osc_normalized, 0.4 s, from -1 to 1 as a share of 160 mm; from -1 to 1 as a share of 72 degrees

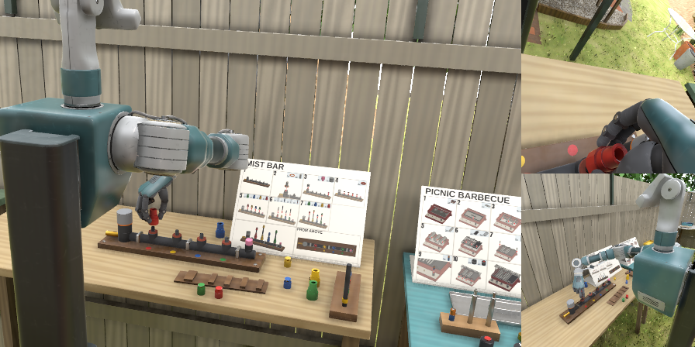R 522 61 112, 0 0 -100, -76 65 0, 24, tips 15 26 124, 24 65 125, 6 66 126, -10 43 56, -22 42 51. Base. Camera -869 -568 745, 93 20 -30, 22 -97 5

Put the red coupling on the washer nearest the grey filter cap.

[0.006, 0.030, -0.025, 0.000, 0.003, 0.009, 0.81, 0.000, 0.000, 0.000, 0.000, 0.000, 0.000, 0.000, 0.000, 0.000, 0.000, 0.000, 0.000, 0.000, 0.000, 0.000, 0.000, 0.000, 0.000]
